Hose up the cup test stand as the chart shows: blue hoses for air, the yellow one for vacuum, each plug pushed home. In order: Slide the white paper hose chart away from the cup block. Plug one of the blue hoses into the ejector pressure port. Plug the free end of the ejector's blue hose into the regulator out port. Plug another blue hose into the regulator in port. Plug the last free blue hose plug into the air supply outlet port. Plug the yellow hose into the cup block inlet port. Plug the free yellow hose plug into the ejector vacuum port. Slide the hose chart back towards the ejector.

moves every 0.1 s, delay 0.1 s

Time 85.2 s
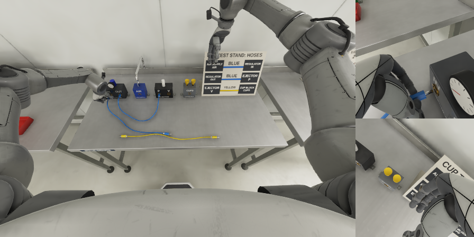C556 R546588400503586448494552585043t514521634i525580635m507580635r489581631e592542331 L375659400522591535597476503000t518461622i519437622m507451568r489454560e378558311

L501498498t500486495i503513493
Lt500486495
L501499499t500486495
Lt500486494
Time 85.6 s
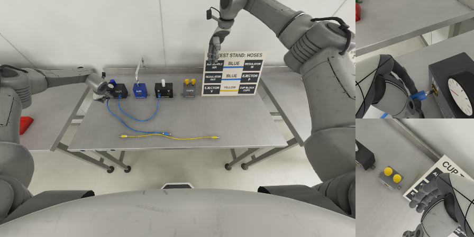C556 R546588400503586449494552585043t514521634i525580635m507580635r489581631e592542331 L375659400522591536597476503001t518461622i520437622m507451568r489454560e378558311

Lt500486494
L501498500499499500500t500486495
L501498501t500486495
L501499502t500486495
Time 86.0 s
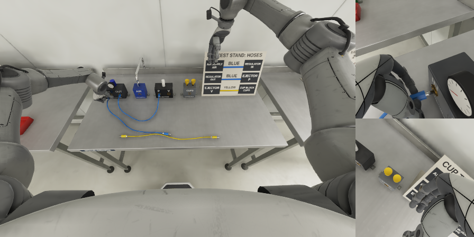C556 R546588400503586448494552585043t514521634i525580635m507580635r489581631e592542331 L375659400522591535597476503001t518461622i521437622m507451568r489454560e378558312

L501499502t500486494
L501498502500500500500t500484493i501515491
L501498503t501480491i502518489
L501499503t502477490i505521488
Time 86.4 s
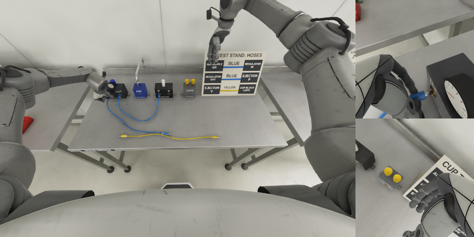C555 R546588400503586449494552585043t514521634i525580635m507580635r489581631e592542332 L375659402522591535597475504001t518461622i519437622m507451568r489454560e379559313

Lt502474488i505523486
Lt503471486i506525483
Lt503468483i506527480
L501499501t503468483
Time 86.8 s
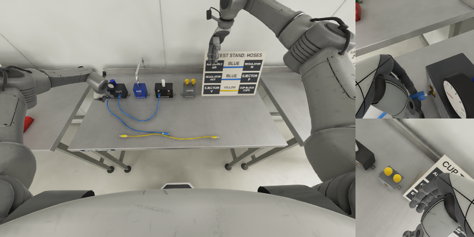C555 R546588401503586449494552585043t514521634i525580635m507580635r489581631e592542332 L375659402522591535597475504000t518461621i519438621m507451568r489454560e379559313

L501498497t503468484i506527481
L501498494t503468484
Lt503468484
Lt502473487i505524485m500500499r500499500
